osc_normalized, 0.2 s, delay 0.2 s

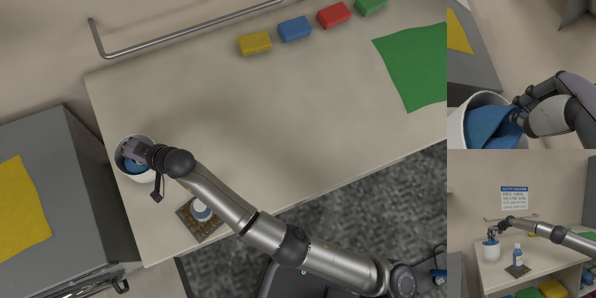R 772 -203 1057, 36 -3 -93, 93 -7 37, 0, tips 12 38 103, 19 44 105, 5 45 105, -11 38 103. Camera 460 -54 1877, 11 -30 -95, -93 -38 1

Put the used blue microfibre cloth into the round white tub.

[0.024, -0.012, -0.124, 0.005, 0.014, 0.000, 1.00, 0.000, 0.000, 0.000, 0.000, 0.000, 0.000, 0.000, 0.000, 0.000, 0.000, 0.000, 0.000]
